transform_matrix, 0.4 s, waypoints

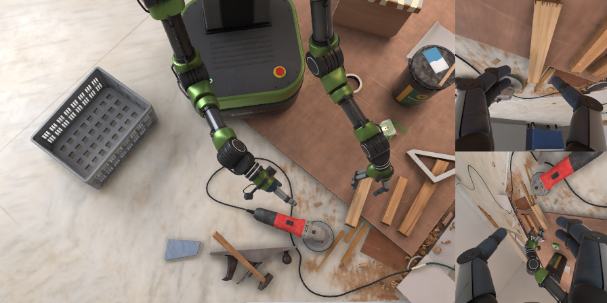R 633 50 355, 33 60 -73, -70 -36 -62, 80, tips 0 -49 146, 12 48 147, -12 48 147. L 612 404 140, 36 -21 -91, 50 87 0, 66, tips 0 42 145, 12 -41 147, -12 -41 147. Camera 835 -166 1648, -27 4 -96, 11 99 1
right matrix: 0.635 -0.697 0.334 0.633 -0.713 -0.361 0.601 0.050 -0.298 -0.619 -0.726 0.355; gripper: 0.080; thumb: 0.000 -0.049 0.146; index: 0.012 0.048 0.147; middle: -0.012 0.048 0.147
left matrix: -0.788 0.502 0.357 0.612 0.457 0.865 -0.208 0.404 -0.413 -0.001 -0.911 0.140; gripper: 0.066; thumb: 0.000 0.042 0.145; index: 0.012 -0.041 0.147; middle: -0.012 -0.041 0.147

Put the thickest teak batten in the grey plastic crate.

right matrix: 0.635 -0.697 0.333 0.633 -0.712 -0.362 0.601 0.050 -0.298 -0.619 -0.727 0.347; thumb: 0.000 -0.050 0.146
left matrix: -0.789 0.509 0.344 0.610 0.462 0.861 -0.214 0.414 -0.405 -0.010 -0.914 0.072; thumb: 0.000 0.043 0.145
